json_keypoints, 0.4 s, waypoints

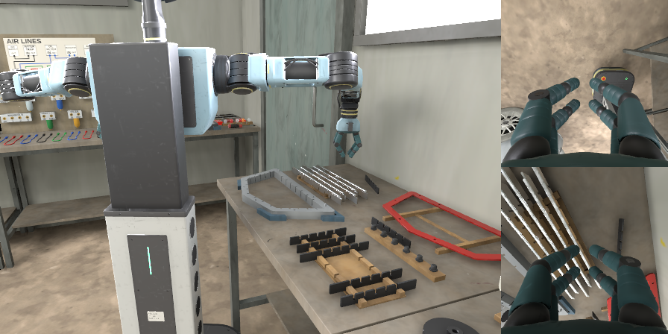R 349 -599 124, 0 1 -100, -5 -100 -1, 12, tips 19 -14 131, 19 14 131, -19 14 131, -19 -15 131. L 401 325 165, 0 0 -100, 0 -100 0, 13, tips 19 14 131, 19 -14 131, -19 -14 131, -19 15 131. Base. Camera -963 -325 467, 95 7 -29, 6 -100 -2
{"right": {"points": [349.3, -600.1, 244.2, 349.9, -582.6, 124.4, 348.1, -615.0, 124.1], "thumb": [18.6, -14.2, 131.4], "index": [18.6, 14.4, 131.4], "middle": [-18.6, 14.4, 131.4], "ring": [-18.6, -14.6, 131.4]}, "left": {"points": [401.5, 325.3, 284.5, 401.4, 308.9, 164.5, 401.4, 341.6, 164.5], "thumb": [18.6, 14.4, 131.2], "index": [18.6, -14.5, 131.3], "middle": [-18.6, -14.5, 131.3], "ring": [-18.6, 14.5, 131.3]}, "base": [0.0, 0.0, 0.000]}

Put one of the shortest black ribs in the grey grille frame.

{"right": {"points": [331.1, -691.8, 185.1, 330.3, -675.6, 65.1, 331.7, -708.4, 65.1], "index": [18.6, 14.7, 131.6], "middle": [-18.6, 14.8, 131.6], "ring": [-18.6, -14.9, 131.6]}, "left": {"points": [401.7, 325.2, 284.4, 401.6, 309.0, 164.4, 401.6, 341.4, 164.4], "thumb": [18.6, 14.1, 130.8], "index": [18.6, -14.5, 131.4], "middle": [-18.6, -14.5, 131.4], "ring": [-18.6, 14.6, 131.4]}}
